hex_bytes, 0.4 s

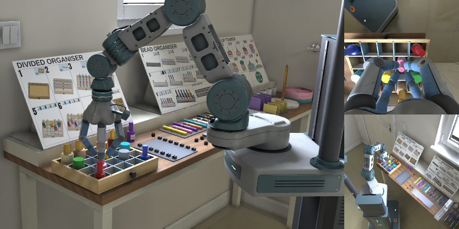R -186 499 1257, 0 100 0, -99 0 -11, 24, tips 0 -21 157, 21 0 157, 0 22 157, -21 0 157. Base. Camera 589, 1 29 96, 100 -5 0

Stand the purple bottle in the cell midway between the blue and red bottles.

5BC753664800800800D96800800800800800800800800800800800800800800800
